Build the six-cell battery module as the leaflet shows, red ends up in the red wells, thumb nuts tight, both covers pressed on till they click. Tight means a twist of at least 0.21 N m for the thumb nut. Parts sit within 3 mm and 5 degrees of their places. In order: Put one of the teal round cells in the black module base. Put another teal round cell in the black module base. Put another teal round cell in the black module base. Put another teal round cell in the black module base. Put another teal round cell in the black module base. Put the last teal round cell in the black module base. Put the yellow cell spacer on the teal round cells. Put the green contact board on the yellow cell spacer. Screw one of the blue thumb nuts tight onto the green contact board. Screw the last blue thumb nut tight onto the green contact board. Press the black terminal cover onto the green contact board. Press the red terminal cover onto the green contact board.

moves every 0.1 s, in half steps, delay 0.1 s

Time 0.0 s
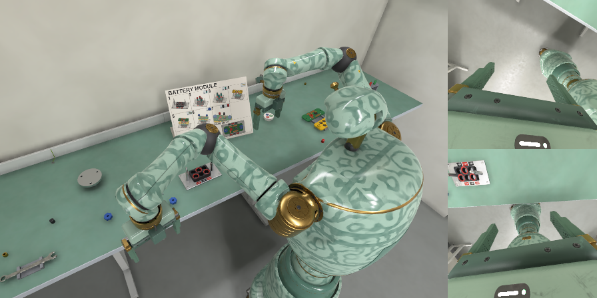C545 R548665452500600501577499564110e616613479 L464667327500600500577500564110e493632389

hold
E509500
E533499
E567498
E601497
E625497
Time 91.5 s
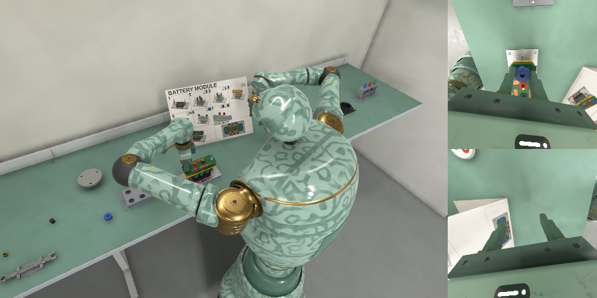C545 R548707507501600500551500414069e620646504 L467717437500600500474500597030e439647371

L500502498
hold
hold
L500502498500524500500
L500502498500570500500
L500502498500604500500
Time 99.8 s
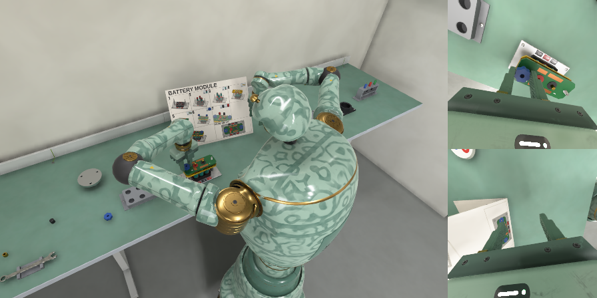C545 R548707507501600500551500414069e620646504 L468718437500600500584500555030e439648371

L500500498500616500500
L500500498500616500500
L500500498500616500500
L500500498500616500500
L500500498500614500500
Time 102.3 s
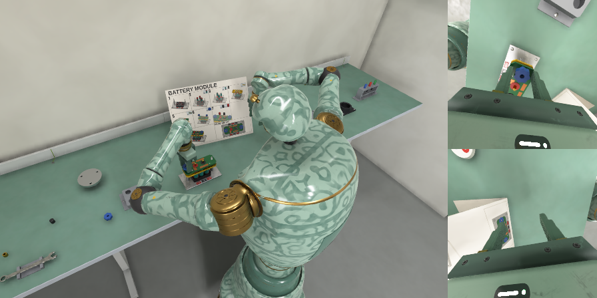C545 R548707507501600500551500414069e620646504 L467718437500600500435500576039e443683371

L500500500500410500500
L500500498500388500500
L500498498500386500500
L500498498500386500500
L502498500500384500500e492472498
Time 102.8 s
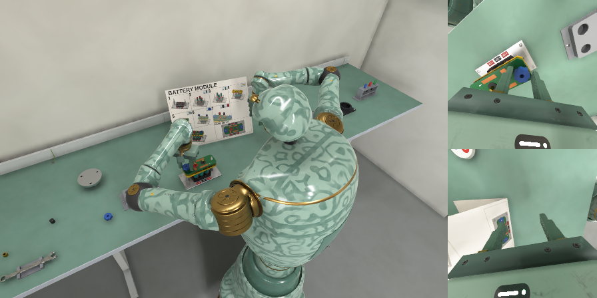C545 R548707507501600500551500414069e620646504 L466718436500600500400500503039e440675370

L500498500500384500500
L500498500500384500500
L500498498500386500500
L502500498500386500500
L500500500500386500500
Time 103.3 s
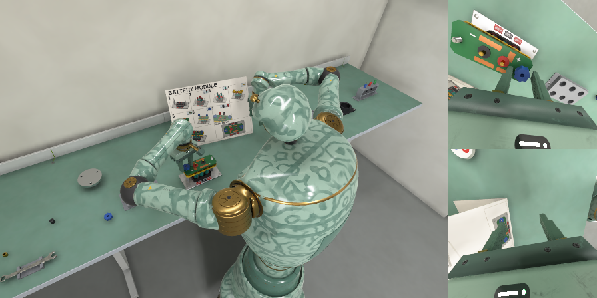C545 R548707507501600500551500414069e620646504 L467718435500600500447500415039e439667370

L500498500500384500500
L500498500500384500500
L502498498500384500500e498476502
L500498500500386500500
L500498500500384500500
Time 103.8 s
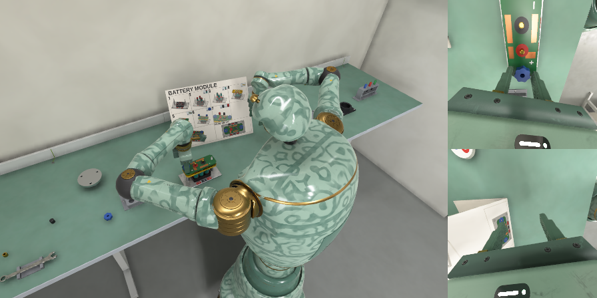C545 R548707507501600500551500414069e620646504 L468718435500600500547500412039e438660370

L500498500500384500500
L502498498500386500500
L502498498500386500500
L500500498500384500500
L500500500500384498500
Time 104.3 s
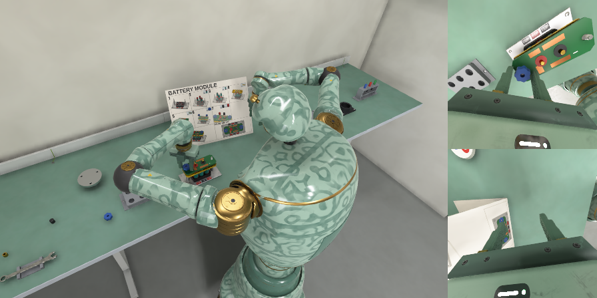C545 R548707507501600500551500414069e620646504 L468718436500600500600500496039e438651371

L500498500500384498500
L502498500500386500500
L502498498500386500500
L502498498500384500500
L500498500500384500500
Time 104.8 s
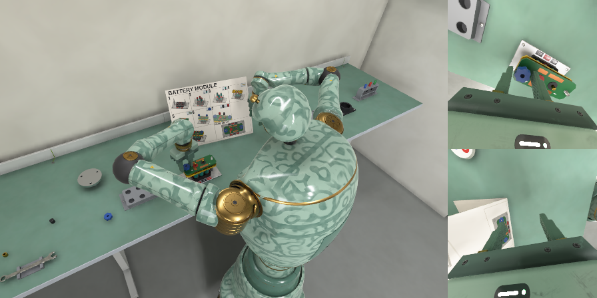C545 R548707507501600500551500414069e620646504 L468718437500600500554500584039e440642372

L500498500500384500500
L500498500500394500500
L500498498500432500500
L500498498500474500500
hold
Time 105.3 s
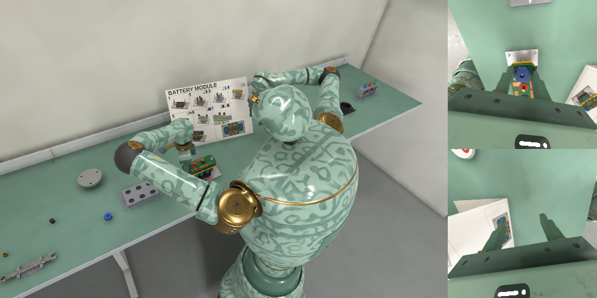C545 R548707507501600500551500414069e620646504 L467718437500600500475500597039e442636374

L500500500500500500479
hold
hold
hold
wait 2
L502500498502546500500
